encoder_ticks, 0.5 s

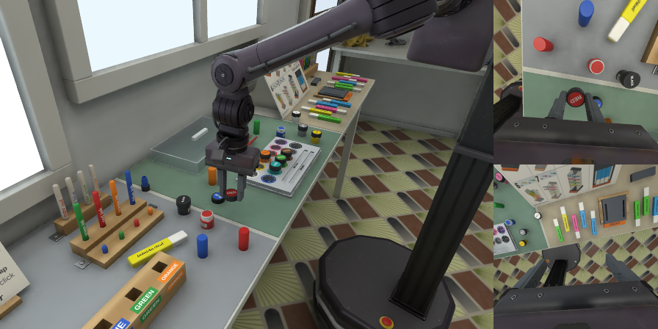R joints 140 43 -121 121 -77 33 156, 405 -179 358, 0 0 -100, 11 -99 0, 110. L joints 90 97 -119 85 -61 3 7, 294 604 70, 0 0 -100, 95 31 0, 34. Torso joints 801. Base. Camera -118 1073 529, 53 -67 -52, -77 -64 4
3642,2532,672,3420,1172,2421,3819,110,3073,3149,692,3013,1358,2078,2127,34,801,0,0,2048

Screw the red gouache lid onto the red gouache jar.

3642,2532,671,3421,1172,2421,3819,110,3059,3117,719,2931,1334,2112,2765,24,801,0,0,2048
